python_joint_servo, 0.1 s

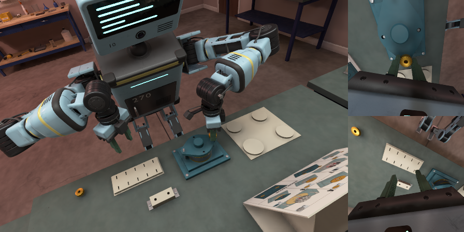R joints 129 46 -76 124 -72 103 -138, 392 -183 193, 0 0 -100, -62 78 0, 50. L joints 138 36 -105 115 103 -81 142, 444 139 104, 0 0 -100, -92 40 0, 30. Torso joints 381. Base. Camera 883 -105 676, -72 18 -67, 37 91 -16
right.servo_j([2.249, 0.805, -1.331, 2.161, -1.259, 1.801, -2.403])
right.gripper.move(0.050)
left.servo_j([2.403, 0.636, -1.828, 2.009, 1.790, -1.411, 2.482])
left.gripper.move(0.030)
torso.move(0.381)
base.move(0.000, 0.000, 0.000)

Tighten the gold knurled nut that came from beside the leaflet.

right.servo_j([2.242, 0.807, -1.337, 2.163, -1.266, 1.795, -2.405])
left.servo_j([2.364, 0.639, -1.797, 2.008, 1.767, -1.433, 2.143])
left.gripper.move(0.000)
torso.move(0.384)
